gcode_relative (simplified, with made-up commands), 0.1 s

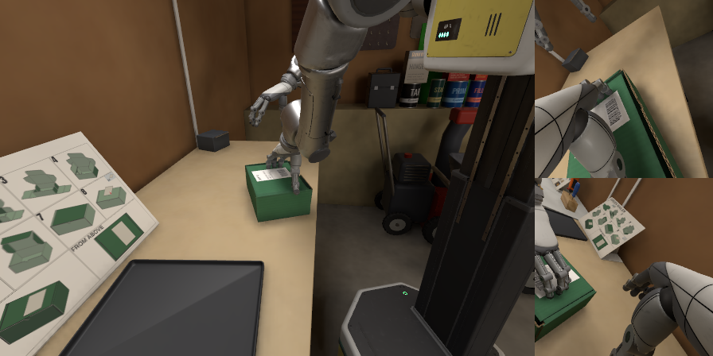R 478 -374 1043, 19 7 -98, 92 34 20, 104, tips 9 -10 133, 25 113 135, 6 112 135, -11 113 131. L 472 -145 916, 5 4 -100, -11 99 4, 104, tips 6 40 114, 23 -147 107, 4 -151 106, -17 -147 109. Camera 636 527 1263, -14 -89 -43, -98 17 -4

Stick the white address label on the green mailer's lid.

T1 G91 G1 X0.0 Y0.0 Z0.0 A0.0 B0.0 C0.0 S103.5
T2 G91 G1 X0.1 Y-3.8 Z0.0 A0.0 B0.0 C0.0 S103.1
